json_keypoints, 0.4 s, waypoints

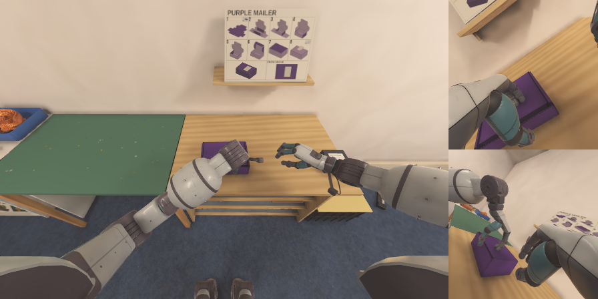R 529 -266 972, 41 49 -77, 49 59 64, 22, tips 22 36 153, 30 79 155, 6 79 155. L 555 -52 900, 1 0 -100, -100 -2 -1, 71, tips 21 -13 153, 30 -105 155, 6 -104 154. Base. Head 0 50. Camera 107 0 1542, 64 0 -77, 0 -100 0
{"right": {"points": [479.4, -324.4, 1064.0, 518.6, -278.3, 958.3, 539.4, -253.3, 985.4], "thumb": [21.7, 36.5, 153.4], "index": [30.1, 79.0, 154.8], "middle": [5.9, 79.4, 154.9]}, "left": {"points": [553.9, -51.5, 1019.9, 509.3, -52.7, 899.6, 600.5, -50.5, 900.3], "thumb": [21.5, -12.7, 153.0], "index": [29.8, -104.8, 154.6], "middle": [5.8, -103.7, 154.3]}, "base": [0.0, 0.0, 0.000], "head": [-0.001, 0.874]}

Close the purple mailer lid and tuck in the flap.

{"right": {"points": [468.7, -351.7, 1062.3, 512.9, -306.6, 958.1, 534.9, -283.5, 986.0], "thumb": [21.8, 36.6, 153.4], "middle": [5.9, 79.3, 154.9]}, "left": {"points": [554.7, -48.6, 1050.9, 510.5, -49.7, 930.8, 599.1, -47.6, 930.9], "thumb": [20.8, -12.5, 153.0], "index": [29.8, -101.8, 154.6], "middle": [5.8, -101.6, 154.3]}, "base": [-0.2, 0.0, 0.000]}
